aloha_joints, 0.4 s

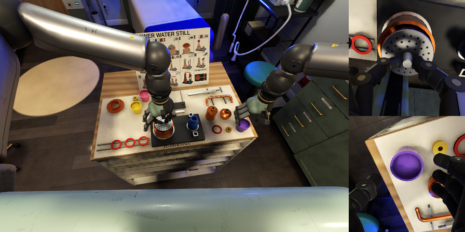R joints 111 59 -127 114 -69 2 56, 460 -337 960, 0 0 -100, 7 100 0, 69, tips 0 -44 145, 23 43 146, 0 43 146, -23 43 147. L joints 105 16 -112 112 -69 6 -74, 442 41 985, 1 1 -100, 19 -98 -1, 9, tips 0 15 145, 23 -77 145, 0 -12 146, -23 -77 145. Torso joints 805. Base. Head -1 57. Camera 125 -3 1518, 54 -1 -84, -1 -100 0
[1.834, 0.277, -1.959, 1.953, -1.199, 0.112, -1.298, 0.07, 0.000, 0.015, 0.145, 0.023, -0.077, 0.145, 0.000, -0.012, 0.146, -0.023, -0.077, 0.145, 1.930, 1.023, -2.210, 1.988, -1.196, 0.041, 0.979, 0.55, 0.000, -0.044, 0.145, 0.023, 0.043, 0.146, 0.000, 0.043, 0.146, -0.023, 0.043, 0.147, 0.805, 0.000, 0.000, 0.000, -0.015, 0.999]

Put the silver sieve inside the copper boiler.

[1.816, 0.273, -1.970, 1.945, -1.189, 0.093, -1.303, 0.00, 0.000, 0.008, 0.142, 0.023, -0.077, 0.146, 0.000, -0.001, 0.142, -0.023, -0.078, 0.145, 1.930, 1.023, -2.210, 1.988, -1.196, 0.041, 0.979, 0.55, 0.000, -0.045, 0.145, 0.023, 0.043, 0.146, 0.000, 0.043, 0.146, -0.023, 0.043, 0.147, 0.805, 0.000, 0.000, 0.000, -0.016, 0.997]
